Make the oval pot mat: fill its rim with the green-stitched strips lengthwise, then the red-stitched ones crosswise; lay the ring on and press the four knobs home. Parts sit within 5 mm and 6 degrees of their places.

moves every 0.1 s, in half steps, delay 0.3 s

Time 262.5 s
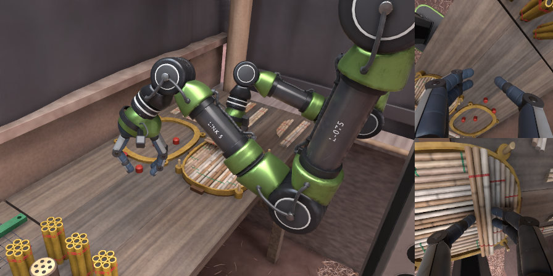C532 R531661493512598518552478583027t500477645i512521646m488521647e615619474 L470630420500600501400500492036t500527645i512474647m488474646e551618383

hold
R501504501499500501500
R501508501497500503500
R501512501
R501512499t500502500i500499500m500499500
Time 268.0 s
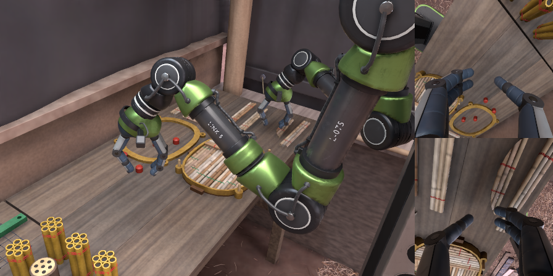C532 R570659532500600498598499480036t500473646i512526646m488526646e621615451 L470630421500600501400500492036t500527645i512474647m488474646e551618383

R541518541501538499500
R530526529501526499500
R516528515501516499500
R507522504
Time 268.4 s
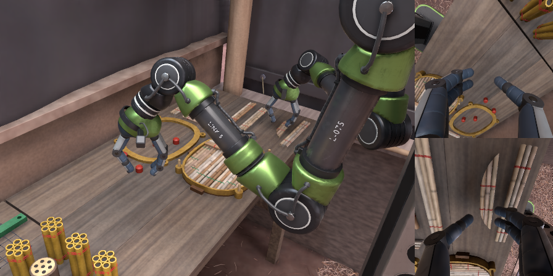C532 R578661540500600498590499457036t500473646i512526646m488526646e618615451 L470630421500600501400500492036t500527645i512474647m488474646e551618383

hold
hold
R501502499
hold
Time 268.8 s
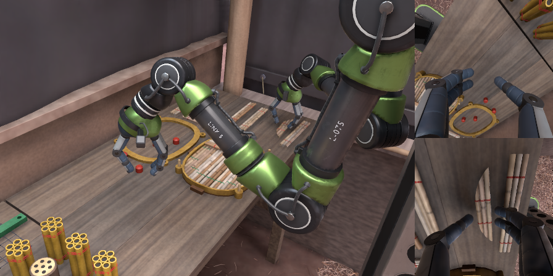C532 R580665543501600499586499449036t500473646i512526646m488526646e617615451 L470630421500600501400500492036t500527645i512474647m488474646e551618383

hold
R504506502
R506514503500502503500
R506516503
R504514502
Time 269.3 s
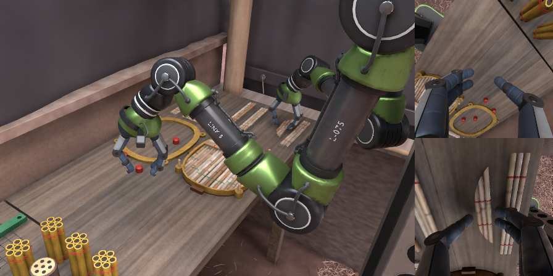C532 R580665543501600499586499448036t500473646i512526646m488526646e617615451 L470630421500600501400500492036t500527645i512474647m488474646e551618383

R503508500
hold
R501502499
Rt500504500i500497500m500496500
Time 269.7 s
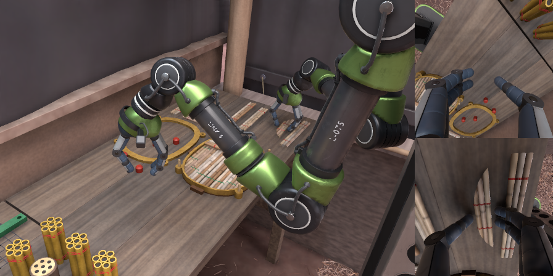C532 R581668544500600499585500448036t500473646i512526646m488526646e617615451 L470630421500600501400500492036t500527645i512474647m488474646e551618383

Rt500505500i500496500
Ri500496500m500496500
Rt500505500i500496500m500496500
Rt500501500i500499500m500499500
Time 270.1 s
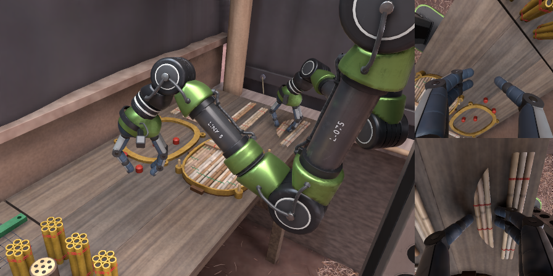C532 R581668544499600499585500448032t500475646i512525646m488523646e617615451 L470630420500600501400500492036t500527645i512474647m488474646e551618383

Rt500503499i500499500m500499500
Rt500503499i500499500m500498500
hold
hold
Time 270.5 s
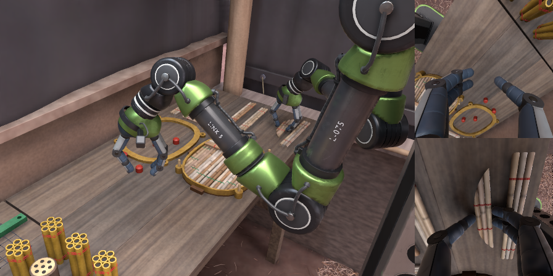C532 R581668544499600499585500448028t500477646i512522646m488522646e617615451 L470630420500600501400500492036t500527645i512474647m488474646e551618383

R501500499
R501498499
R496494501
R487488504
R473482509
R461480514
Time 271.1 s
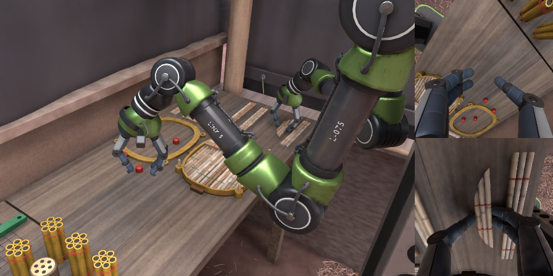C532 R581668544500600499585500448027t500478645i512522646m488521647e617615451 L470630421500600501400500492036t500527645i512474647m488474646e551618383

R448484518
R440490521500502500500
R434494523
R431498523
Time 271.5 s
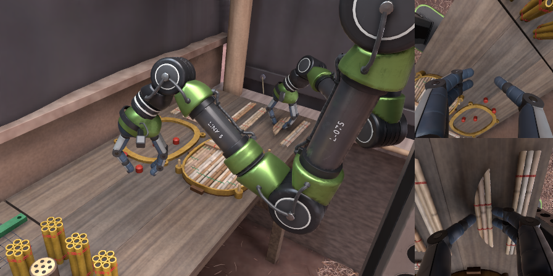C532 R576665545500600499585499448027t500478645i512522646m488521647e617616455 L470630421500600501400500492036t500527645i512474647m488474646e551618383

R431498523
R430498522
R434498520
R438498519501502501500
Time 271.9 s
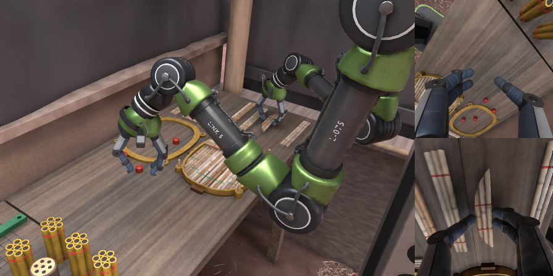C532 R565665549500600499585499447027t500478645i512522646m488521647e617618463 L470630421500600501400500492036t500527645i512474647m488474646e551618383

R450500517
R463500513
R478504509
R490508504
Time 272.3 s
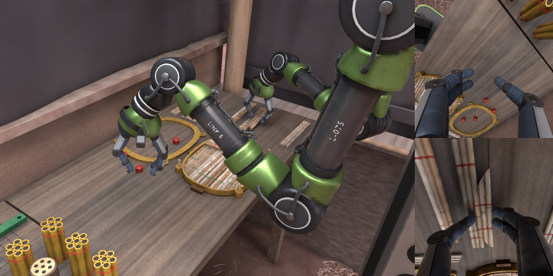C532 R555665552500600499584499446027t500478645i512522646m488521647e614618470 L470630421500600501400500492036t500527645i512474647m488474646e551618383

R497510500
R500510500
R501508499
hold
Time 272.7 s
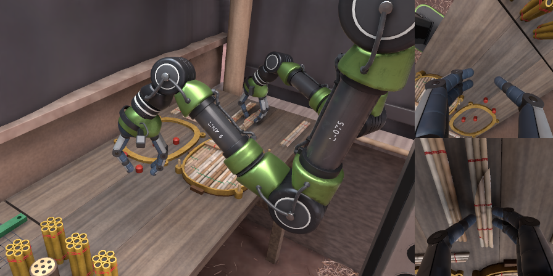C532 R552666554500600499584500446027t500478645i512522646m488521647e613619472 L470630421500600501400500492036t500527645i512474647m488474646e551618383

hold
R501500499
Ri500498499m500497499
hold
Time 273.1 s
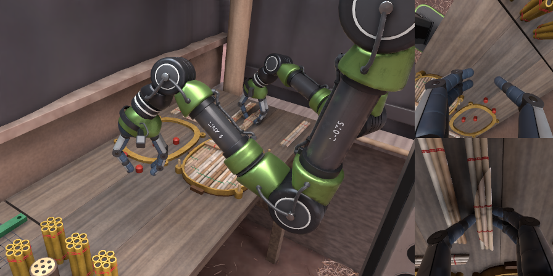C532 R552667554500600499584500446026t500478645i512522646m488521647e613619472 L470630421500600501400500492036t500527645i512474647m488474646e551618383

R501498499
R501488499i500499500
R500478497500498500500
R493472484500492500500
R486472464500484500500
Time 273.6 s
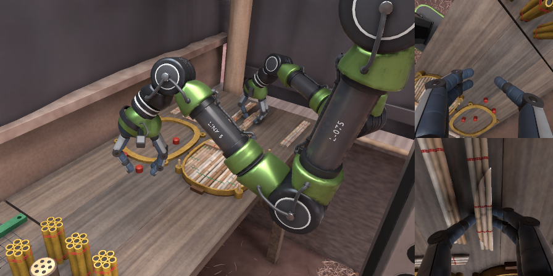C532 R552667554500600499584500446025t500479645i512521646m488520646e613619472 L470630421500600501400500492036t500527645i512474647m488474646e551618383

R477474443500474500500
R469476425500466500500
R463478417500460500500
R461480414499458501500
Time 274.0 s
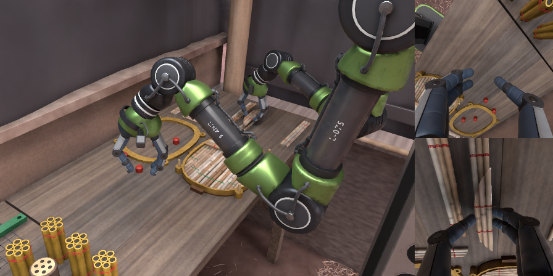C532 R550663550500600499588500452025t500479645i512521646m488520646e614618471 L470630421500600501400500492036t500527645i512474647m488474646e551618383

R461482414499458501500
R463482414499458501500
R463484414499458501500
R463484411499458501500
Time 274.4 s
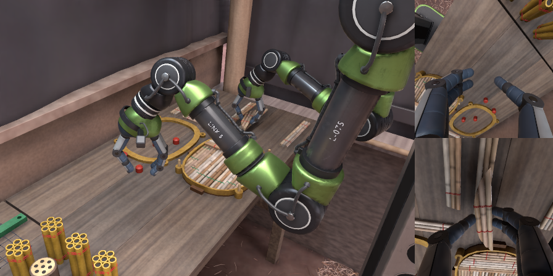C532 R544659537500600499596500472025t500479645i512521646m488520646e617618468 L470630421500600501400500492036t500527645i512474647m488474646e551618383

R461490411496458501500
R461494411493458504500
R461496414493458507500
R461496414493458507500
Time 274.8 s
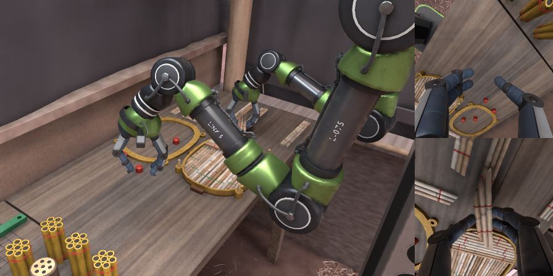C532 R538657523500600499600500494025t500479645i512521646m488520646e620618467 L470630421500600501400500492036t500527645i512474647m488474646e551618383

R463496411493458507500
R463498411493456507500
R463496411494456508500
R465496412494456508500
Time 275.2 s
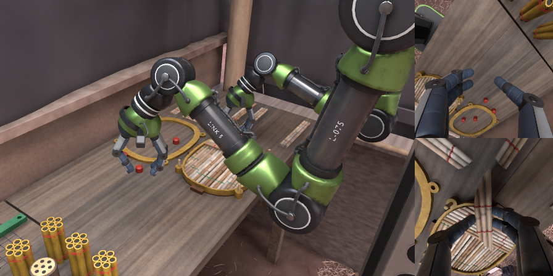C532 R532657510498600495599503517025t500479645i512521646m488520646e621618468 L470630421500600501400500492036t500527645i512474647m488474646e551618383

R463496414494458508500
R462498412494458508500
R461498411494458508500
R461498411495458510500
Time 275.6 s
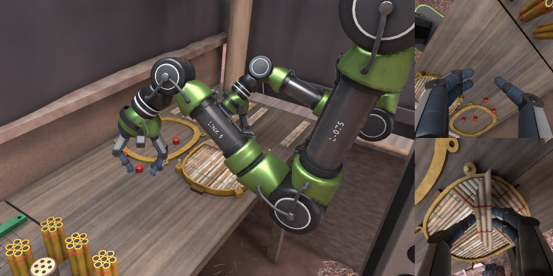C532 R526656496496600492592507539025t500479645i512521646m488520646e621618470 L470630421500600501400500492036t500527645i512474647m488474646e551618383

R458496411495458510500
R459498409495458510500
R461498411495458510500
R459498412495458510500
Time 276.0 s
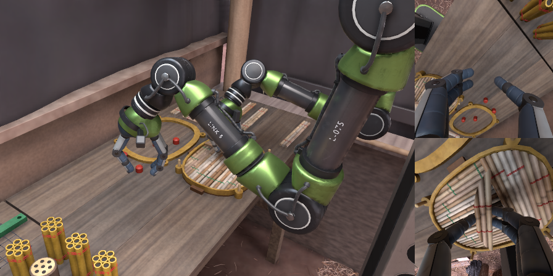C532 R519656483493599489580512559025t500479645i512521646m488520646e618618473 L470630421500600501400500492036t500527645i512474647m488474646e551618383

R461498414497458511500
R462498415497458511500
R469510428497466511500
R476522445497474508500
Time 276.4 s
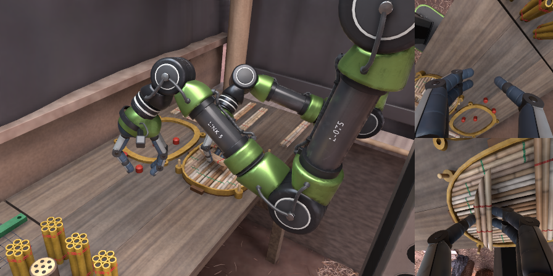C532 R513656469492599485564517575025t500479645i512521646m488520646e613619475 L470630420500600501400500492036t500527645i512474647m488474646e551618383

R488532467497484506500
R496532481
R499524493
hold
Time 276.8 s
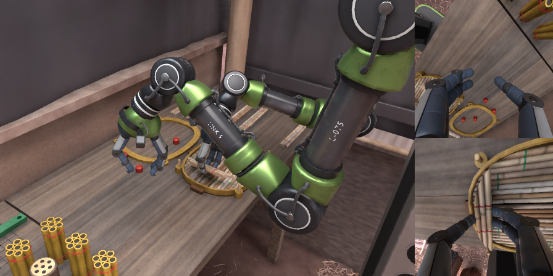C532 R508659459490598483550520584025t500479645i512521646m488520646e609619475 L470630420500600501400500492036t500527645i512474647m488474646e551618383

R501504499
hold
hold
R504502499
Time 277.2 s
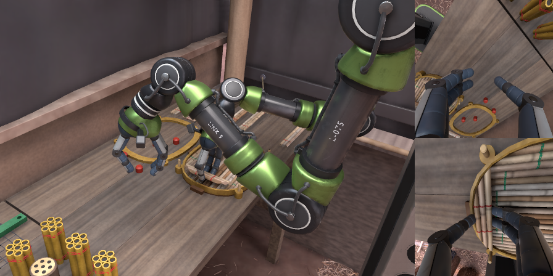C532 R508662458489598482549521585025t500479645i512521646m488520646e609619475 L470630420500600501400500492036t500527645i512474647m488474646e551618383

R506506497
hold
R503506497t500501500
Ri500499500m500499500
Rt500499500i500501500m500501500
Rt500498500i500503500m500503500
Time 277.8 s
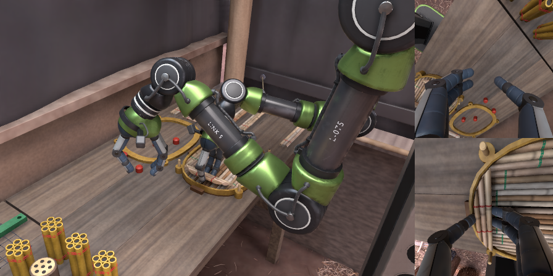C532 R508663458489598482549521585025t500479645i512521646m488520646e609619475 L470630420500600501400500492036t500527645i512474647m488474646e551618383

Rt500496500i500504500m500504500
hold
Rm500503500
Rm500503500
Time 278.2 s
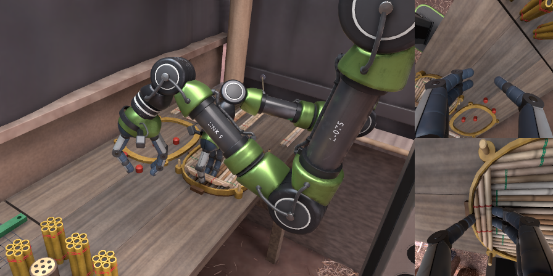C532 R508663458489598482549521585028t500477645i512523646m488521646e609619475 L470630420500600501400500492036t500527645i512474647m488474646e551618383

hold
R501498499
R502498496500502500500
R499498493
R498498489500504497500
R496498487m500500501
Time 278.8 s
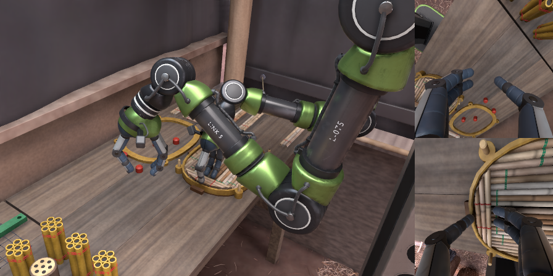C532 R508663458489598482549521585033t500474645i512525646m488525646e609619475 L470630420500600501400500492036t500527645i512474647m488474646e551618383

R496498487
R496498490500502500500t500499500
hold
R499500496500502500500m500500499
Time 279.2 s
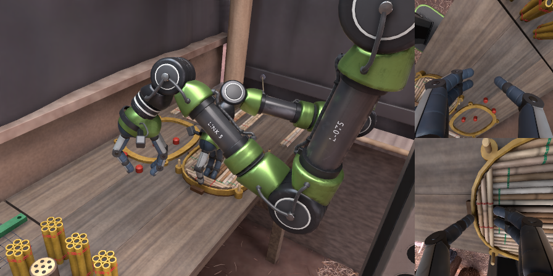C532 R508663456490598482551520584034t500474645i512525646m488526647e608619475 L470630420500600501400500492036t500527645i512474647m488474646e551618383

hold
Rm500500499
hold
hold
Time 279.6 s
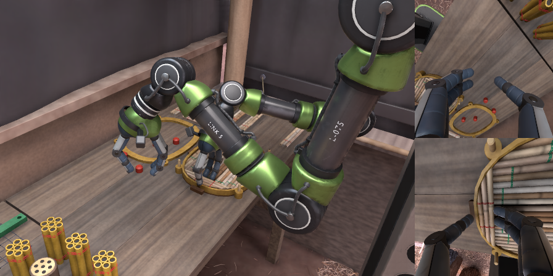C532 R507663455490598482551520583035t500473645i512526646m488526647e608619475 L470630420500600501400500492036t500527645i512474647m488474646e551618383

R504488502
R507480507m500499500
R505476523
R503476541501500499500
R500474571503500497500
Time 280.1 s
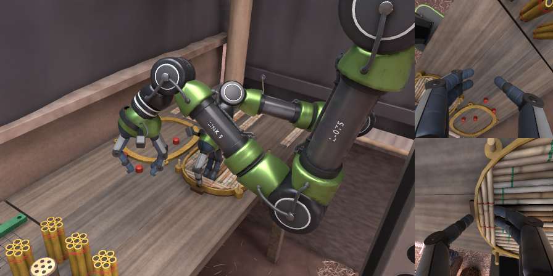C532 R507662455490598482552520583035t500473645i512526646m488526646e608619475 L470630420500600501400500492036t500527645i512474647m488474646e551618383

R500472596506502497500i500501500
R500476615507502496500
R500482623509502495500
R500488626510500493500
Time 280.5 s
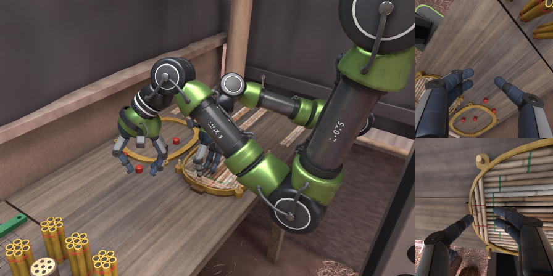C532 R507658464491598483552519583035t500473645i512526646m488526646e607619476 L470630420500600501400500492036t500527645i512474647m488474646e551618383

R498494627512500492500
R497498629513500493500
R498500630514500492500
R500502629514500492500
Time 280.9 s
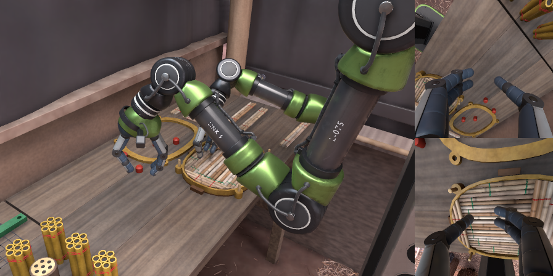C532 R507656484494599488553514584035t500473645i512526646m488525646e601618478 L470630420500600501400500492036t500527645i512474647m488474646e551618383

R501502630513500493500
R501502627512502492500
R500502626510502493500
R499506624509502495500
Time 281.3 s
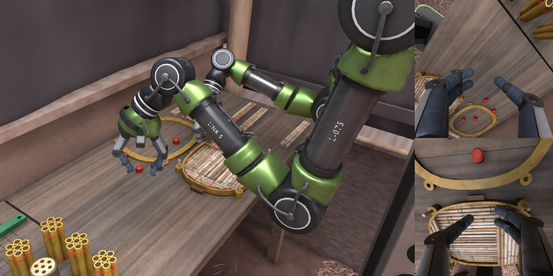C532 R507656504497600494553506584035t500473645i512526646m488525646e594617484 L470630421500600501400500492036t500527645i512474647m488474646e551618383

R497510626
R498514627
R500516626
R502520616
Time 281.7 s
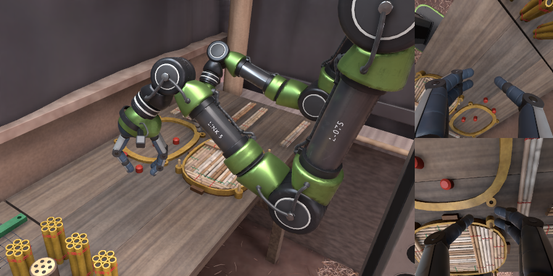C532 R506657524500600499554501584035t500473645i512526646m488525646e587614491 L470630421500600501400500492036t500527645i512474647m488474646e551618383

R502526602
R502530569
R501532540
R501524516
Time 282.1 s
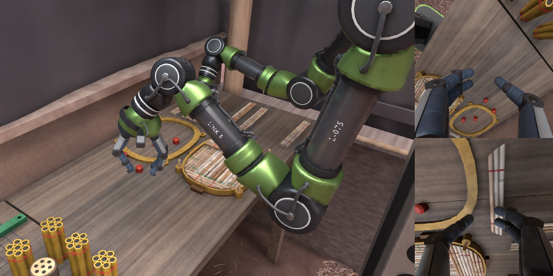C532 R506661543501600499554501584035t500473645i512526646m488525646e581610501 L470630421500600501400500492036t500527645i512474647m488474646e551618383

hold
hold
hold
hold
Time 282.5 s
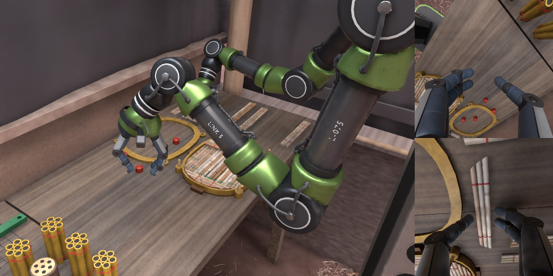C532 R506665548501600499554500584035t500473645i512526646m488525646e579608504 L470630421500600501400500492036t500527645i512474647m488474646e551618383

R502506493501504499500
R500514492501506499500
R502516490
R502514493
hold
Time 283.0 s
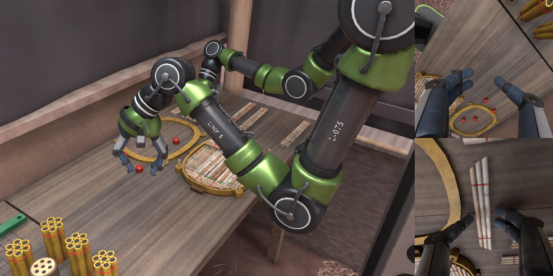C532 R506666547501600500555500583035t500473645i512526646m488525646e580609504 L470630421500600501400500492036t500527645i512474647m488474646e551618383

hold
Rt500503500i500496500m500497500
Rt500504500m500496500
Ri500496500
Rt500504500i500496500m500496500
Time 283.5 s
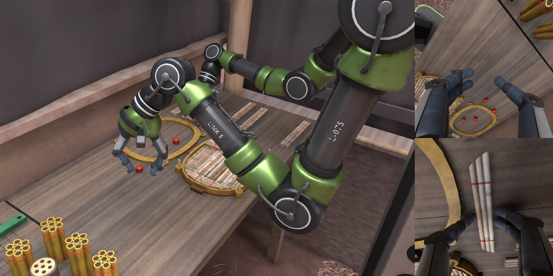C532 R506668547501600500556499583035t500474645i512526646m488525646e580609503 L470630421500600501400500492036t500527645i512474647m488474646e551618383

Rt500501500i500499500m500499500
Rt500502500i500499500m500499500
Ri500499500m500499500
hold
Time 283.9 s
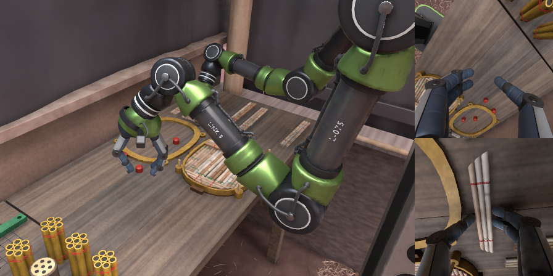C532 R506668547501600500556500583028t500477645i512522646m488521646e580609503 L470630420500600501400500492036t500527645i512474647m488474646e551618383

hold
R500500500t500503500
R500498500
R494494497
R487488495i500498500m500498500
R475482493
R465480492i500497499m500497499
R454482491t500503499
R447488490500498500500
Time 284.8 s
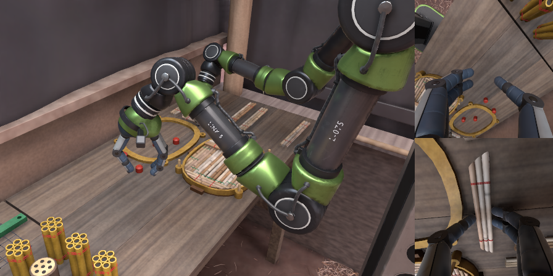C532 R505667546501600500556499583027t500478646i512522647m488521647e579608503 L470630421500600501400500492036t500527645i512474647m488474646e551618383

R442492488
R447496487
R457498489
R468498492
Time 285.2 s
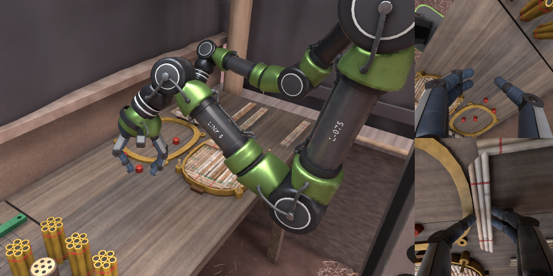C532 R497665545501600500556499583026t500478645i512521646m488521646e573605505 L470630421500600501400500492036t500527645i512474647m488474646e551618383

R482502495
R493508496
R497510497
R500510497
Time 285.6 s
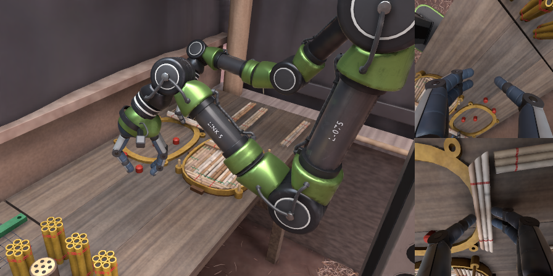C532 R491665544502600500556499583026t500478645i512521646m488521646e569603507 L470630421500600501400500492036t500527645i512474647m488474646e551618383

hold
hold
hold
hold
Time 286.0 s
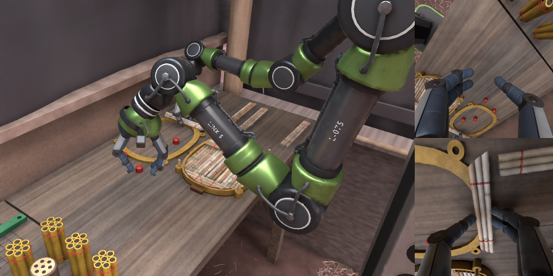C532 R490666544501600500556499583026t500478645i512521646m488521646e568602507 L470630421500600501400500492036t500527645i512474647m488474646e551618383

hold
R503500497
R503498497
R504490499
